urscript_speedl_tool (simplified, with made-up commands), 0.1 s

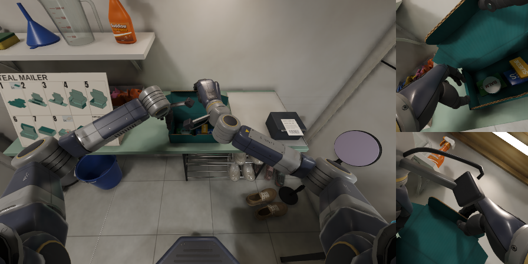R 1 359 524, -23 57 79, -16 -82 55, 0, tips 16 42 123, 24 56 126, 6 54 126, -10 43 56, -22 41 51. L -123 482 470, 1 100 0, 15 0 -99, 34, tips 15 -22 125, 24 -71 126, 6 -70 125, -10 -40 66, -22 -39 60. Base. Head 0 49. Camera 558, 0 75 66, 100 0 0

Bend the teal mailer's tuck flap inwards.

right: speedl(in_tool([0.000, 0.000, 0.000, 0.00, 0.00, 0.00]), a=5)
right: rq_move(255)
right: set_thumb([-0.001, -0.040, 0.010])
right: set_index([0.006, 0.030, 0.012])
right: set_middle([0.000, 0.010, 0.010])
right: set_ring([0.000, 0.000, 0.000])
right: set_little([0.000, 0.000, 0.000])
left: speedl(in_tool([0.000, 0.000, 0.000, 0.00, 0.00, 0.00]), a=5)
left: rq_move(166)
left: set_thumb([0.009, -0.046, -0.017])
left: set_index([-0.005, 0.028, -0.014])
left: set_middle([0.000, 0.000, 0.000])
left: set_ring([0.000, 0.000, 0.000])
left: set_little([0.000, 0.000, 0.000])
set_base([0.000, 0.000, 0.00])
set_head([0.00, 0.00])
